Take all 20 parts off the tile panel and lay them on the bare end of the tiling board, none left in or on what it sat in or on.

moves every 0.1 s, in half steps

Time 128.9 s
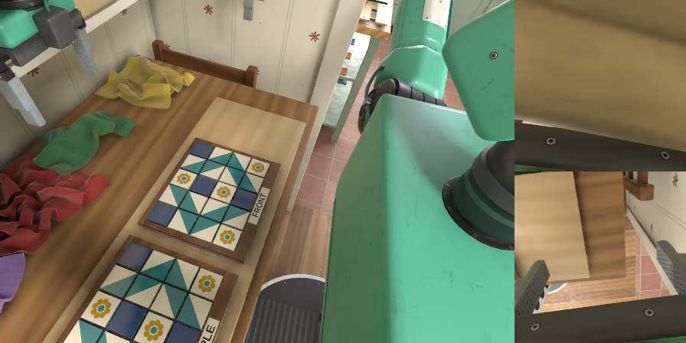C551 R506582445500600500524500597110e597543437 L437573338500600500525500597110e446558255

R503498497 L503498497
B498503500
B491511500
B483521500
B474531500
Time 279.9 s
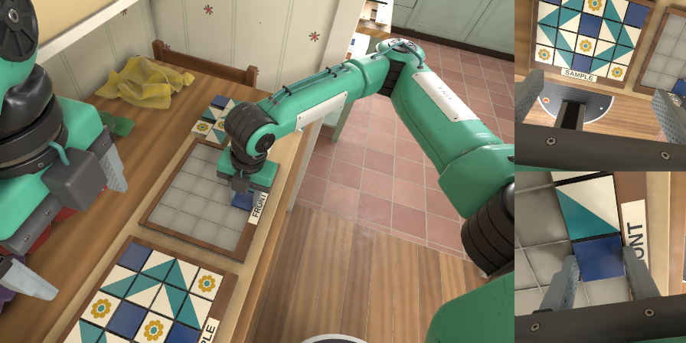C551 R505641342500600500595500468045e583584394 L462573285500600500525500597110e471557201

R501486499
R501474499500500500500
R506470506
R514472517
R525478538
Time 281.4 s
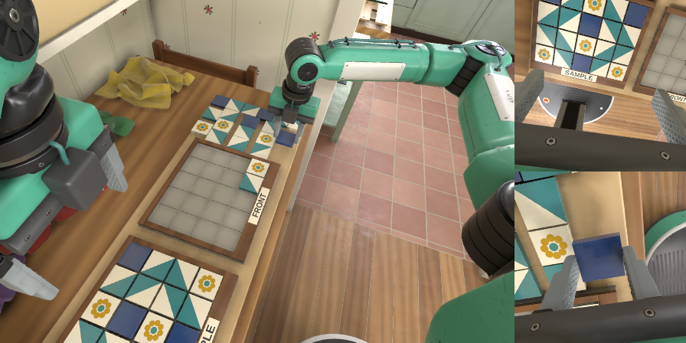C551 R532635390500600500595500468045e624579391 L463573285500600500525500597110e471557201

R540510565e535502490
R529516545e523502494
R516520527e510500498
R509524511
R506524503
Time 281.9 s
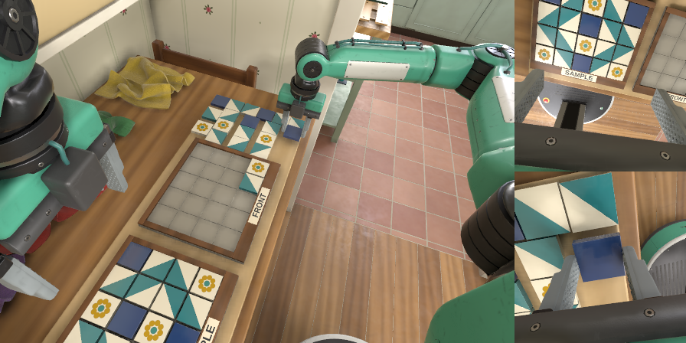C551 R537640399500600500595500468045e630579389 L463573285500600500525500597110e471557201

R504520501
R503512503
R501506501
hold
hold
R501498499500500500514
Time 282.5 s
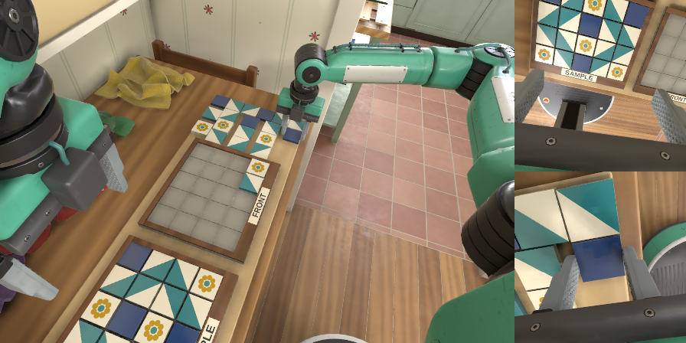C551 R537644400500600500595500468045e630579389 L462573285500600500525500597110e471557201

R501498499500500500512
hold
hold
R501494499
R501484499
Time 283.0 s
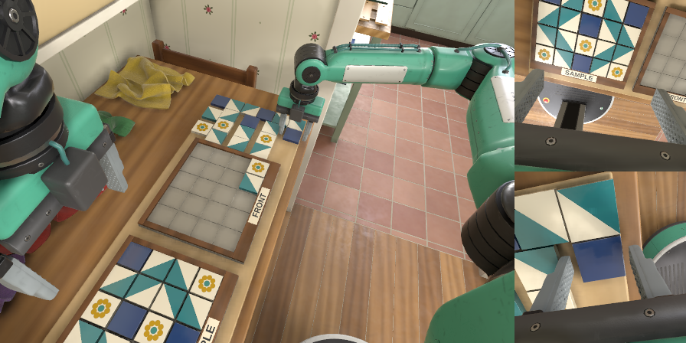C551 R537644400500600500595500468057e630579389 L462573285500600500525500597110e471557201

R501470496
R496460487
R488458478
R475468459
R464480440
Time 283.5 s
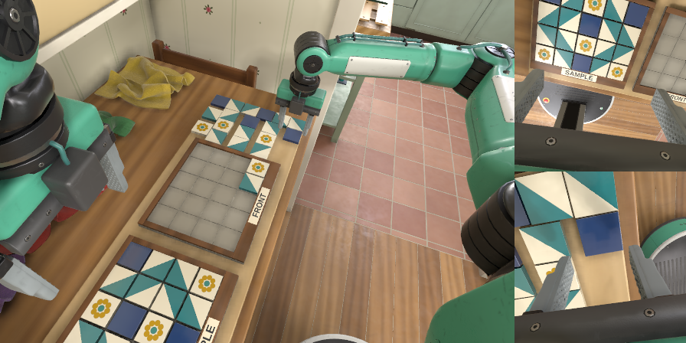C551 R535635395500600500595500468057e628579389 L463573285500600500525500597110e471557201

R455492426
R449496417
R448498413
R449498412
R449498412e422504514
